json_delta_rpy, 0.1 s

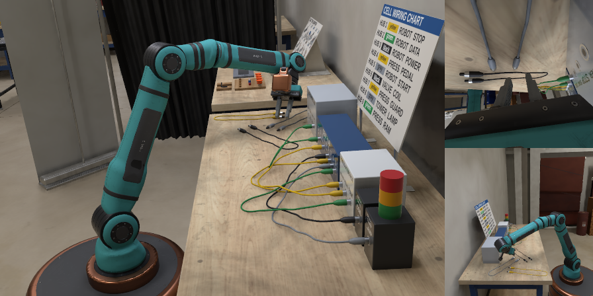R 656 339 57, -20 -68 -71, 96 -28 0, 29. Base. Camera 674 -1350 608, -14 92 -37, 99 12 -8

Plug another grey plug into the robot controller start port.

{"arm": {"position": {"x": 0.4, "y": -1.0, "z": -4.5}, "rotation": {"roll": -0.1, "pitch": 0.1, "yaw": -0.5}}}
